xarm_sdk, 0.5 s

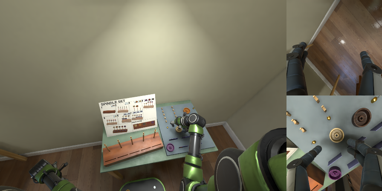R 454 -337 899, 13 -12 -98, -56 -83 3, 62, tips 0 -40 146, 12 39 147, -12 39 147. L 322 558 741, 30 29 -91, -71 -57 -42, 126, tips 0 75 145, 12 -74 147, -12 -74 147. Base. Head -9 49. Camera 110 -11 1716, 65 -10 -75, -15 -99 0
right.set_servo_cartesian([453.5, -336.9, 899.3, 178.4, -10.1, -33.9])
right.set_gripper_position(421)
right.move_thumb(0.0, -40.1, 145.6)
right.move_index(11.5, 39.4, 146.5)
right.move_middle(-11.5, 39.4, 146.6)
left.set_servo_cartesian([322.1, 558.1, 740.7, -155.4, 2.0, -50.2])
left.set_gripper_position(850)
left.move_thumb(0.0, 75.2, 145.4)
left.move_index(11.5, -74.1, 146.5)
left.move_middle(-11.5, -74.1, 146.5)
base.move(0.0, 0.0, 0.0)
head.move(-8.7, 48.7)

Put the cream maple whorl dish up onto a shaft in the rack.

right.set_servo_cartesian([465.9, -359.7, 871.6, 180.0, 0.2, -37.5])
right.set_gripper_position(423)
right.move_thumb(0.0, -40.4, 145.6)
right.move_index(11.5, 39.8, 146.5)
right.move_middle(-11.5, 39.7, 146.6)
left.set_servo_cartesian([322.1, 557.7, 740.9, -155.4, 2.0, -50.2])
base.move(0.0, -0.1, 0.0)
